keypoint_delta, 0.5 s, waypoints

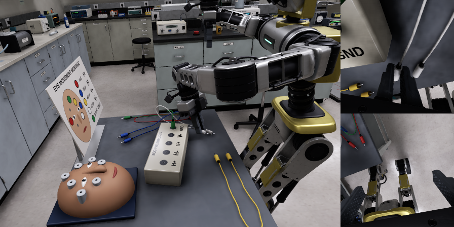R 147 210 1003, 0 100 0, 6 0 100, 110. L 85 452 709, 27 94 -20, 61 0 79, 11. Base. Camera 487, -2 48 88, 100 5 0

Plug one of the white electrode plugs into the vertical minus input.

L508420487453513523466513541 B500500500
